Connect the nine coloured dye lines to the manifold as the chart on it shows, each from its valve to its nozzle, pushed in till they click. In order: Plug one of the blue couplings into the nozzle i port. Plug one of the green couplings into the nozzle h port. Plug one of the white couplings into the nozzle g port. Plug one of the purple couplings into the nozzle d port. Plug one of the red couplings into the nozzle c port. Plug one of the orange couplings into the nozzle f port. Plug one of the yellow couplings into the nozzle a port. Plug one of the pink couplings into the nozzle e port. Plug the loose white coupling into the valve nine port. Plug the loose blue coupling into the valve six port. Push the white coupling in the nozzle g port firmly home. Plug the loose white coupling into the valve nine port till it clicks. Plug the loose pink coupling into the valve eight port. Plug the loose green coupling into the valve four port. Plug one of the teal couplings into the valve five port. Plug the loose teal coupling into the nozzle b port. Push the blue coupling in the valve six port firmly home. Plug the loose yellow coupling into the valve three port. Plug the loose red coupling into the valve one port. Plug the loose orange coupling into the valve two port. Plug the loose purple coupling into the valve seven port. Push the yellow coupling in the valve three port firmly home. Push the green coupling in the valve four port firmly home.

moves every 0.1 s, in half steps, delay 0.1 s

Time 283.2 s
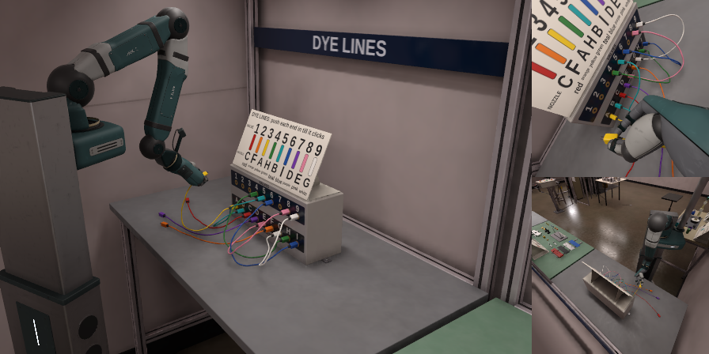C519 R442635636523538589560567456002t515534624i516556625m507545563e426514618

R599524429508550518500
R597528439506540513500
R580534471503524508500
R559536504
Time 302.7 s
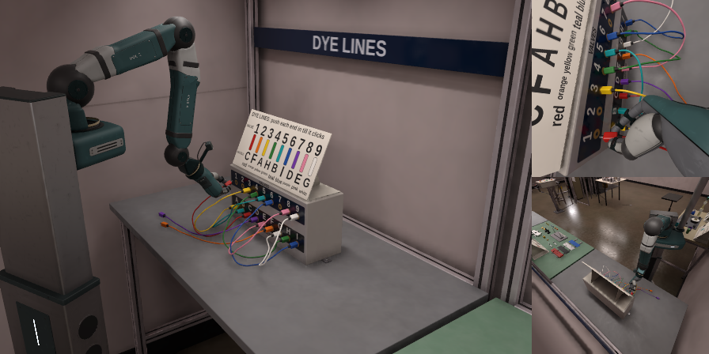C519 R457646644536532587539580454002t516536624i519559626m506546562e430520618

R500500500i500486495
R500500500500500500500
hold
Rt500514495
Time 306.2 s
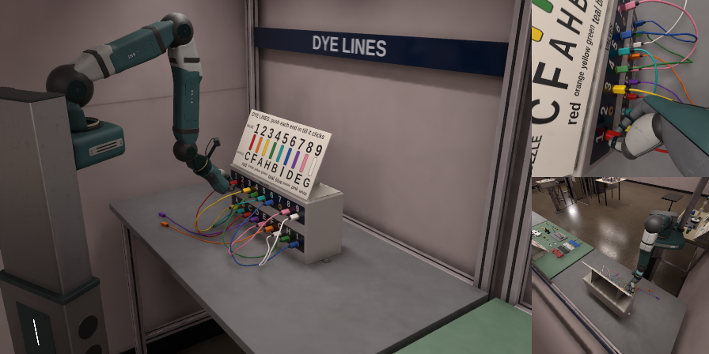C519 R462645648533536587540578452000t516538623i515560626m506545563e430517617

R501500503t500498500i500502500
R500500500t500496500i499503500
R498502499t500494500i500504499m500500502
R495502496500500500500t500493500
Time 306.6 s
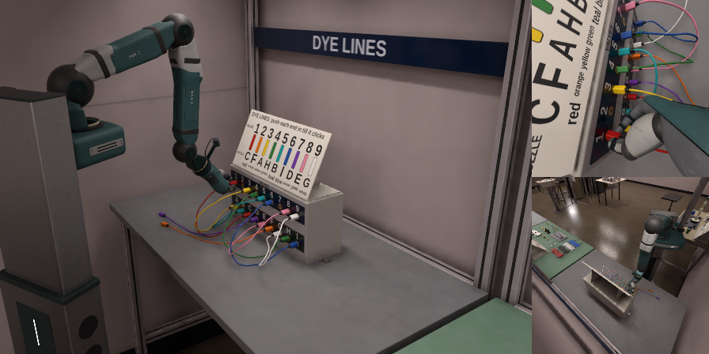C519 R462645648534535587541578453003t516535624i515563626m506545563e430518617

R483496483500502500500t499496501i500501500m500499507
R473488466m500499504
R468466455491494495500i500499500m500498505
R467448453483484489500t500497500i500501499m500499504
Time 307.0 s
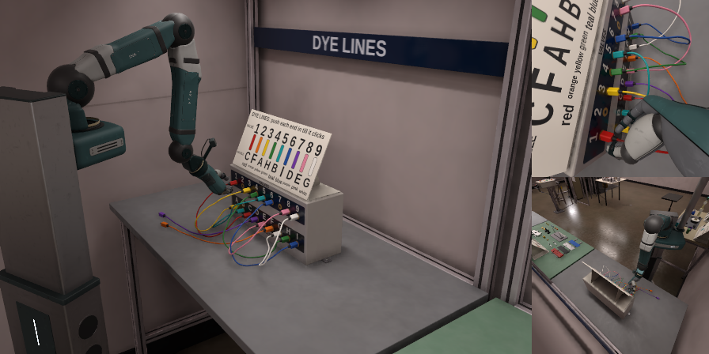C519 R458644644534535587541578452010t515529624i515566626m507544568e430517616

R465446469475470482500
R461458489469456479500
R456482498467450479500t500499500m500501502
R451504500468448477500
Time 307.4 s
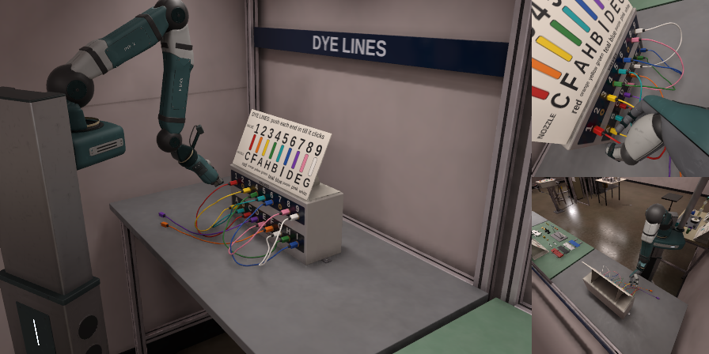C519 R450634637520548586560563451012t515527624i515566625m507542572e427505611

R451516500468448477500
R451522500470448478500m500501501
R451526500470448478500
R452526501470448478500
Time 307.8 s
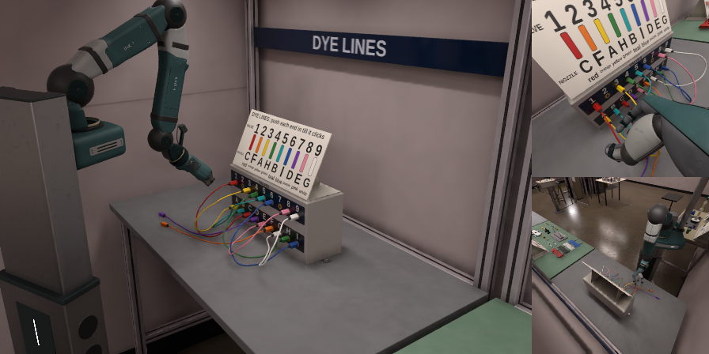C519 R439638635498566575586539468014t515527624i515567625m507543574e426507614

R454526502472448478500
R454526502472446478500
R452526501472446478500
R452526503474446479500
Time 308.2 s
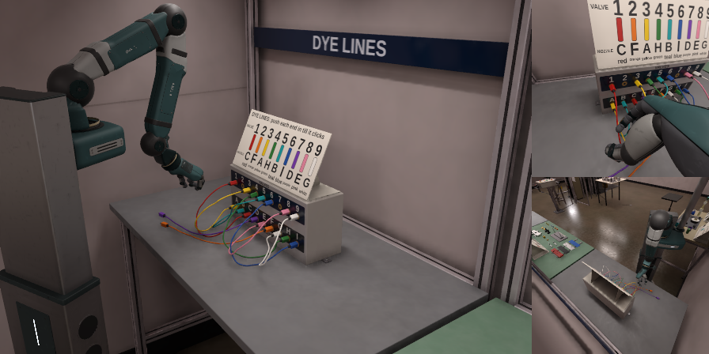C519 R428644634484583554598519499014t515527624i515567625m507544574e425512619

R454526503475446477500
R454526503476444478500
R452526503476444478500
R452530503479444477500
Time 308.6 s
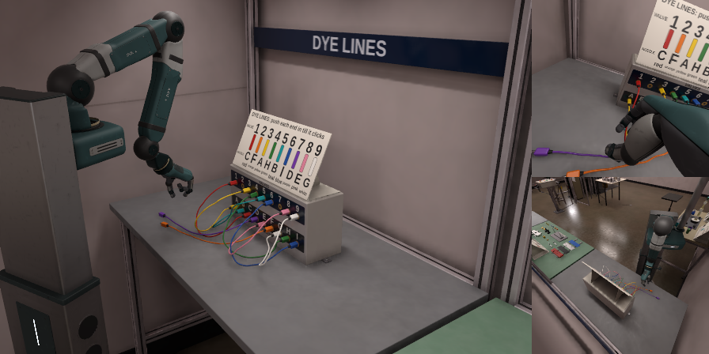C519 R418650634482594529593506537014t515527624i515567625m507544574e421517626

R445542502483446478500
R443554504486450482500
R457560507489466489500
R476556508497484497500
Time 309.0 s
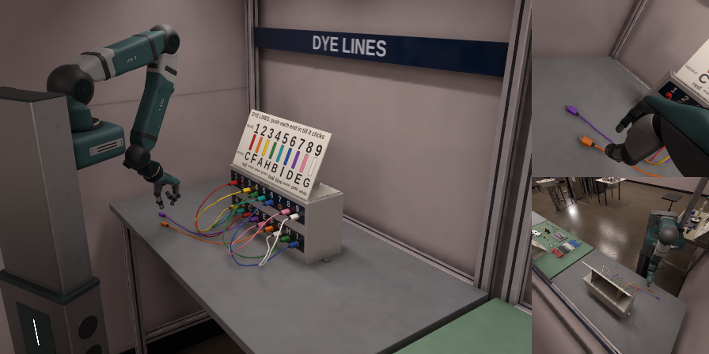C519 R407660633491599509570500571014t515527624i515567625m507544574e415528635

R489534506500494500500
R495512502
hold
hold
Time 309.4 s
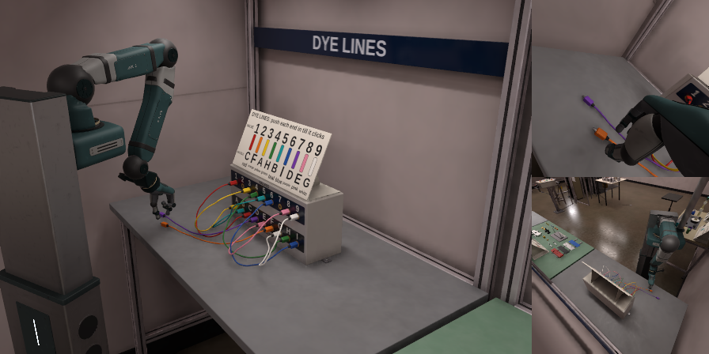C519 R404668634492599507564500577014t515527624i515567625m507544574e413536639

hold
R501518513500498500500
R503538525500496500500
R501542524500496500500
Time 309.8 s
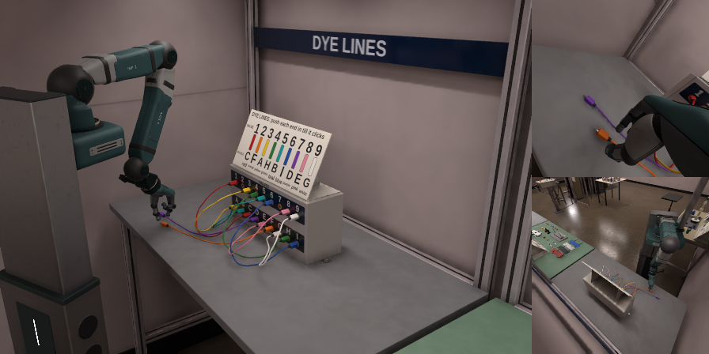C519 R404671636492599507564500577014t515527624i515567625m507544574e412537639

R500538517t500503500i500497500
R501530509500498500500t500504499i500498500m500500499
R501520503t500502500m499500500
R500510500t500503500i500498500
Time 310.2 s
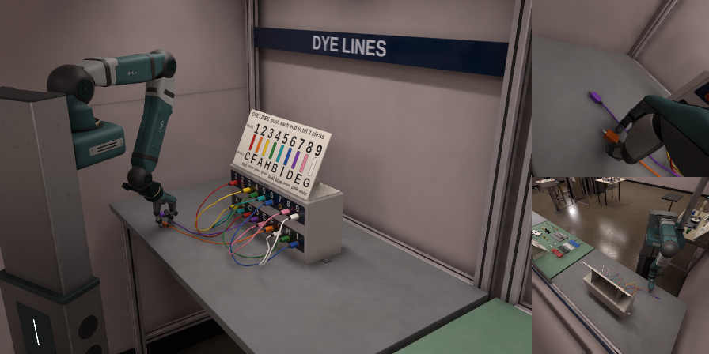C519 R404678639492599506562500578010t515529624i515565625m507544574e411544641

Rt500498500i500501500m500500501
Rt500503499i500497499m500500499
Rm500500497
Ri500497500
Rt500502501i500499501m500500502
Ri500499501
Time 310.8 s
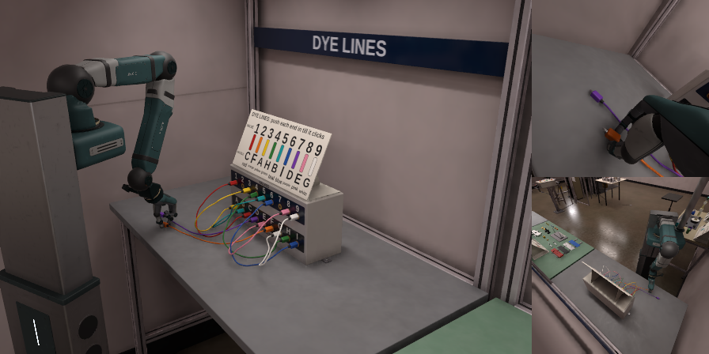C519 R404679639492599506562500578006t516532623i516562624m506544571e411546641

Rt499502501i500497501
Rt499504500i500496500
Rt500505500i501494500
Rt500502499i500497499
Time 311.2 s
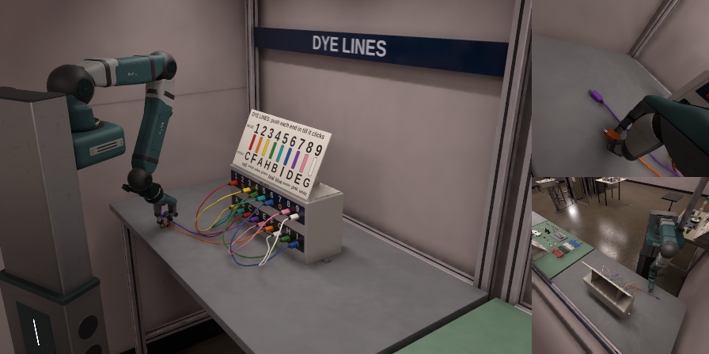C519 R404679639492599506562500578004t515534625i515561626m506544575e411546641

Rt501504498i501495498m500500498
Rm500500497
Rt501506499i501494499
Rm500500497
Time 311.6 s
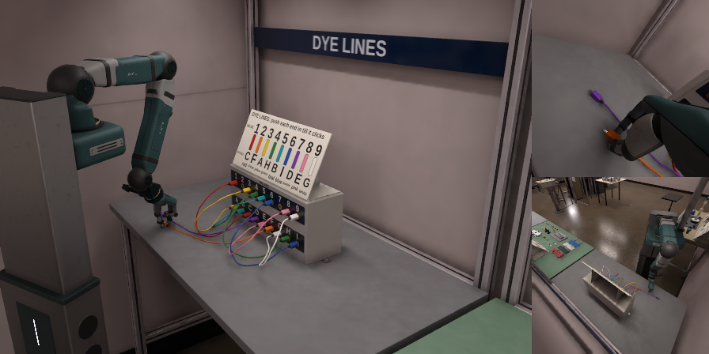C519 R404679639492599506562500578003t515534624i516559625m506544573e411546641

hold
Rm500500497
hold
R500502500506512507500
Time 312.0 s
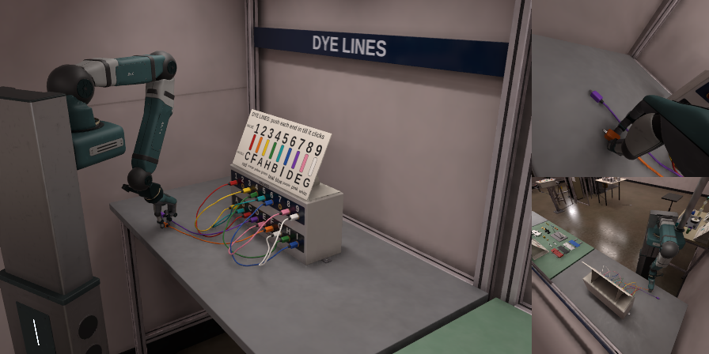C519 R404679639492599506562500578003t515534625i516559626m506544569e411546641

R497502501517530517500
R496504500525542523500
R496504500529544524500
R498506499534544524500
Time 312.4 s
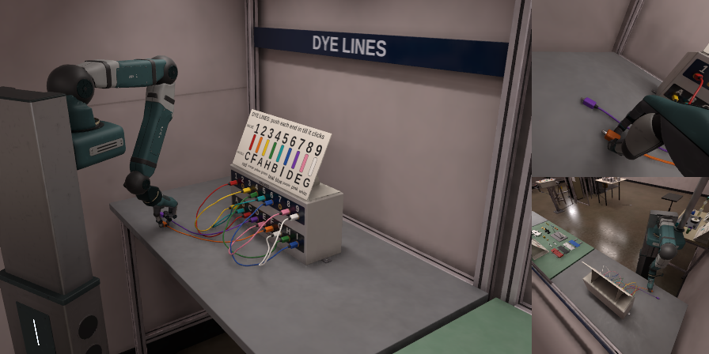C519 R403679640483596523579500562002t515534625i516559626m506544569e412549640

R498508499539542522500
R496510499541538520500
R496512499547534518500
R499512497549530517500
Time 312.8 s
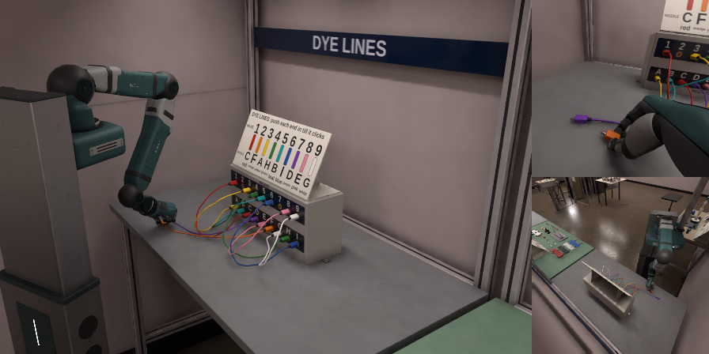C519 R402679641479581555593500536002t516535625i516559626m506544569e412561639

R499514497553526514500
R499512497543518510500
R499506497521508506500
hold
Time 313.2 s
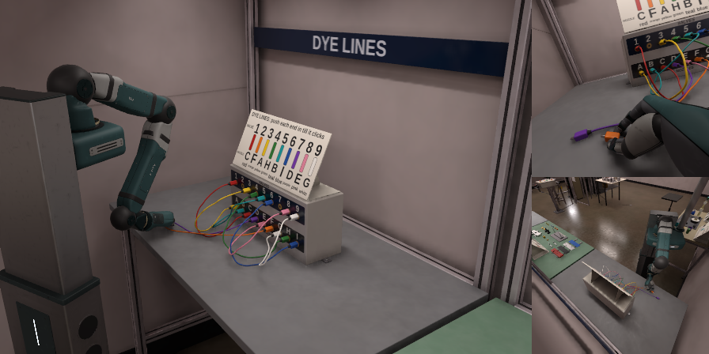C519 R402680642484556581598500520002t516535625i516560626m506544569e409579635

hold
Rt500507498i501492497
Rt501516494i503483493
Rt502526489i505474488m500500498
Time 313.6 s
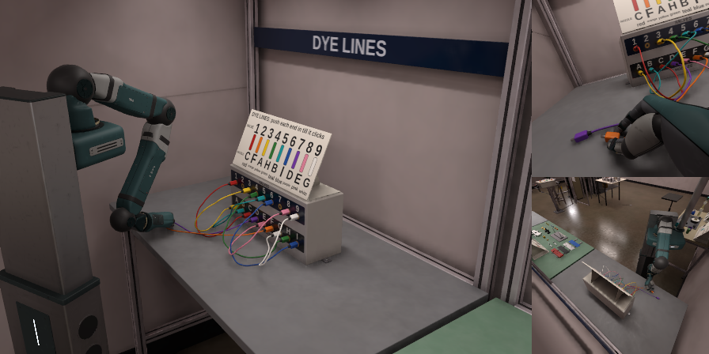C519 R402680642484556581598500519002t516535625i516559626m506544569e409580635

Rt502530486i505470485m500500497
Rt502529487m500500497
Rm500500497
Rm500500497
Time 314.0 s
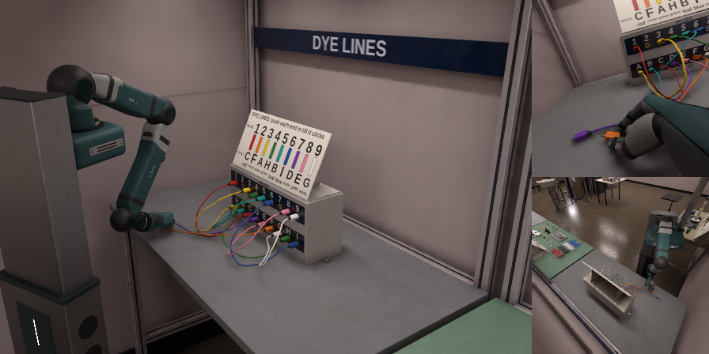C519 R402680642484556581598500519000t516536624i517559626m506544566e409580635

hold
R503498499
R503480499
R503456493500502500500
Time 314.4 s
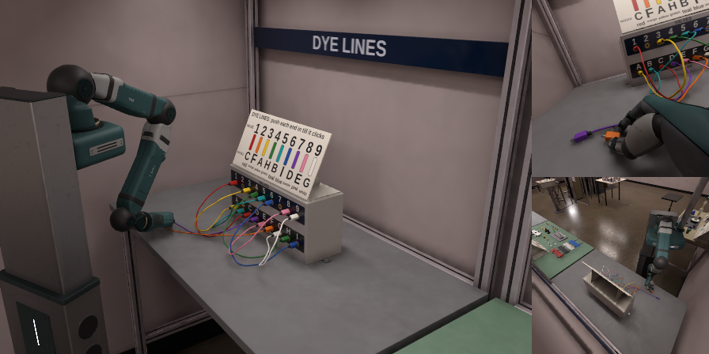C519 R402679642484556581598500519000t515536624i517559626m506544563e409580635

R510436468500512506500
R518430443501524515500
R528440427505538526500
R540452425511548532500
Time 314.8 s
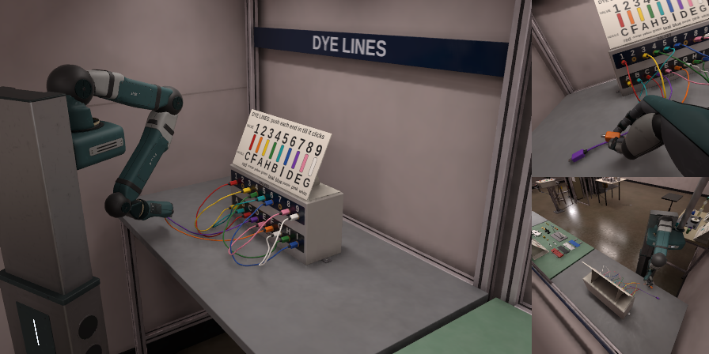C519 R405666633490555583599508506000t515536624i517559626m506544563e415572634

R553452441518552531500
R566444461523552528500
R579438484528548528500
R591440499528544526500
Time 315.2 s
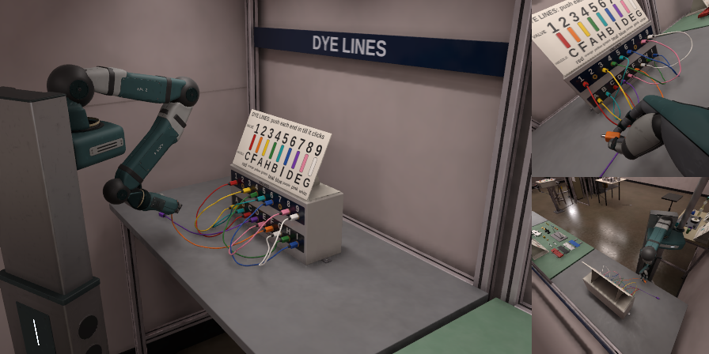C519 R418653622512542590590533473000t515536624i517559626m506544563e430563624

R597450510523540528500
R597460516520536531500
R582470515513530533500
R565476510504526534500
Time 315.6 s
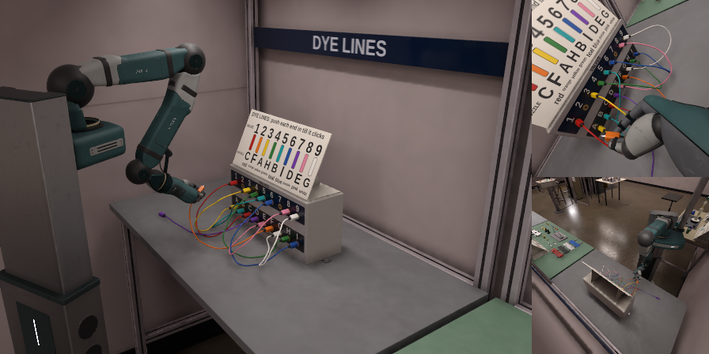C519 R440643625530531590569558457000t515536624i517559626m506544563e437538616

R550480504498520533500t505528487m500501499
R542484503494518532500
R539488504492516531500
R539492509492514531500
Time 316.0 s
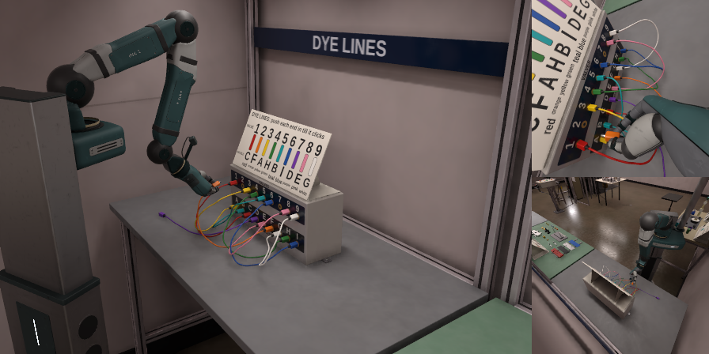C519 R450639627535540584545572447000t516536624i517559626m506545562e434516610

R545500516491514529500
R551508522490510526500
R544520530493504517500
R530530533497500507500
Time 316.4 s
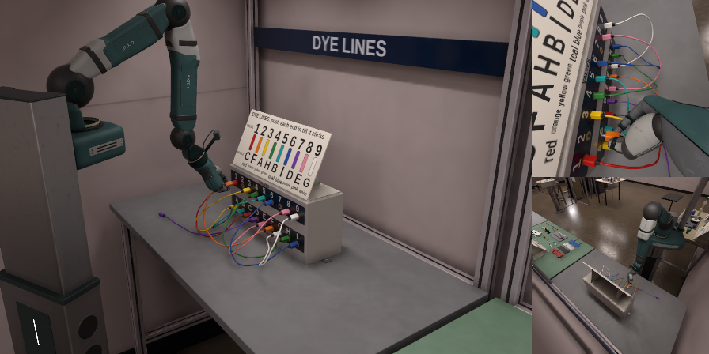C519 R460640631533552579526575439001t516536624i517559626m506545562e430505606

R516528525499498504500
R507516516
R502508505500498500500t503529487i505470485
hold
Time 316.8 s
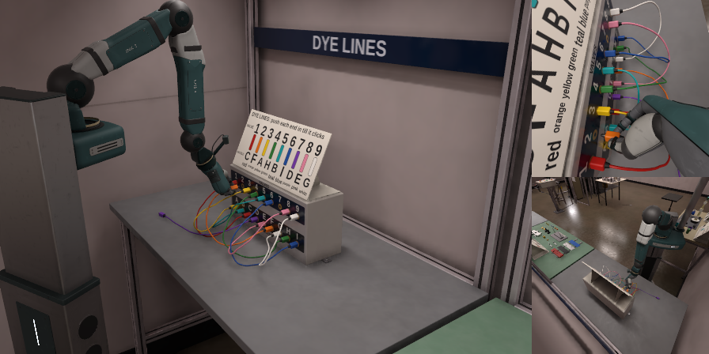C519 R463645636531553579524576439001t516536624i517559626m506545562e431509609

hold
hold
hold
R507498505497496503500
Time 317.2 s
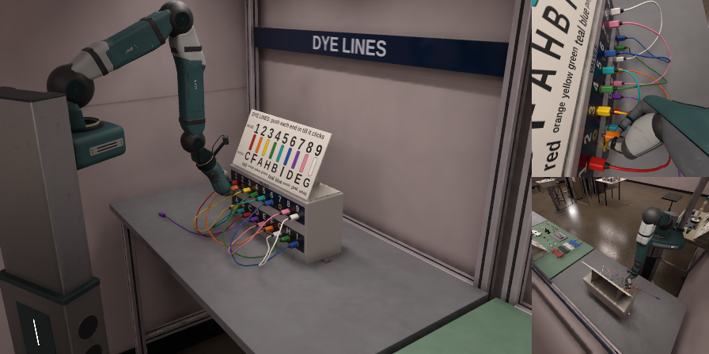C519 R463646636531553579525575439001t516536624i516559626m506545562e431509609

R512498509494494504500
R512498507
R510500506
R512500509
